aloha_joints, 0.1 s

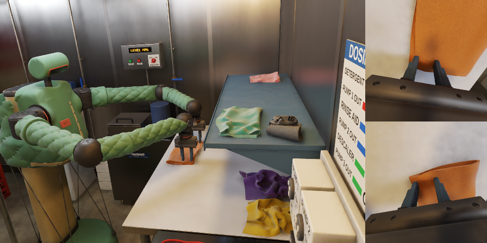R joints 88 25 -90 86 -93 89 -33, 860 -12 926, 0 0 -100, -100 -7 0, 35. L joints 84 42 -84 93 85 -92 -36, 849 216 927, -1 0 -100, -100 -5 0, 34. Torso joints 623. Base. Camera 1306 -1340 1646, -30 89 -34, 95 30 -8
[1.462, 0.735, -1.466, 1.630, 1.486, -1.605, -0.627, 0.31, 1.529, 0.432, -1.563, 1.505, -1.617, 1.548, -0.569, 0.32, 0.623, 0.000, 0.000, 0.000]

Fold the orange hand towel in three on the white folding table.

[1.460, 0.733, -1.466, 1.624, 1.485, -1.604, -0.631, 0.27, 1.528, 0.428, -1.564, 1.496, -1.618, 1.548, -0.575, 0.28, 0.623, 0.000, 0.000, 0.000]
